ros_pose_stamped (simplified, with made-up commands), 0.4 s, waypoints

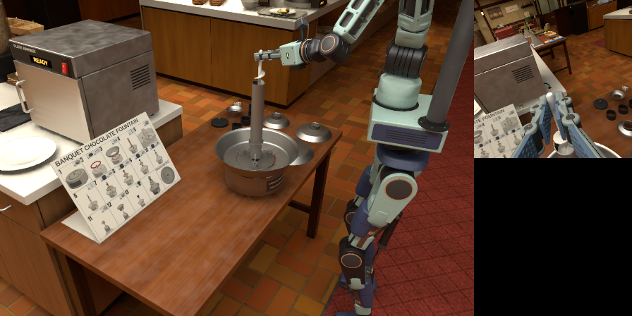R 478 106 514, 85 -42 -31, -44 -90 0, 8. Base. Camera 151 1313 923, 27 -80 -54, -95 -33 1
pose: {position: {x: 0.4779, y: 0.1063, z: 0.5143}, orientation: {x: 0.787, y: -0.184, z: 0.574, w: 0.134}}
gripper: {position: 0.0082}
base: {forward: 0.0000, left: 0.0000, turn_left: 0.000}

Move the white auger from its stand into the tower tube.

pose: {position: {x: 0.4781, y: 0.1066, z: 0.5034}, orientation: {x: 0.786, y: -0.185, z: 0.574, w: 0.135}}
gripper: {position: 0.0000}
base: {forward: 0.0001, left: 0.0001, turn_left: 0.000}
